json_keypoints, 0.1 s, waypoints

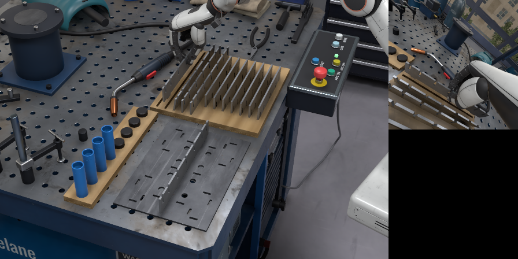R 847 4 88, 4 1 -100, 96 29 4, 0, tips 21 56 176, 33 77 178, 8 77 178, -14 59 81, -31 59 73. Base. Camera -189 1246 1129, 49 -60 -63, -78 -63 0
{"arm": {"points": [842.0, 2.2, 207.8, 837.0, 0.7, 87.5, 856.1, 6.5, 88.3], "thumb": [20.8, 56.3, 176.2], "index": [33.0, 76.8, 177.9], "middle": [8.1, 76.5, 178.0], "ring": [-14.2, 58.6, 80.8], "little": [-30.8, 59.0, 72.8]}, "base": [0.0, 0.0, 0.000]}

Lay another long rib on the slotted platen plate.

{"arm": {"points": [842.3, 2.0, 213.7, 837.5, 0.8, 93.4, 856.6, 6.6, 94.3], "thumb": [24.3, 83.8, 165.0], "index": [30.8, 64.0, 172.9], "middle": [7.4, 63.0, 171.3], "ring": [-14.7, 60.2, 79.6], "little": [-30.3, 59.1, 72.3]}, "base": [-0.3, -0.1, 0.000]}
